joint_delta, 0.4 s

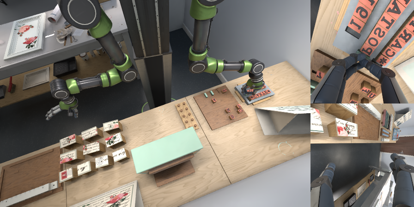R joints 70 -15 125 0 -100 0, 217 -595 1083, 26 -72 -65, 22 -61 76, 126, tips 0 -75 146, 12 74 147, -12 74 147. L joints 81 -3 88 29 -59 127, 185 607 900, -3 -3 -100, 79 61 -4, 0, tips 0 2 142, 12 -1 144, -12 0 145. Torso joints 828. Base. Camera 611 -22 1799, -46 -2 -89, 15 98 -10

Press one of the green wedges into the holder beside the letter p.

R499500501500500500500i500500500m500500500 L503500490509510489500t500482489i500515491m500516490 B500500500
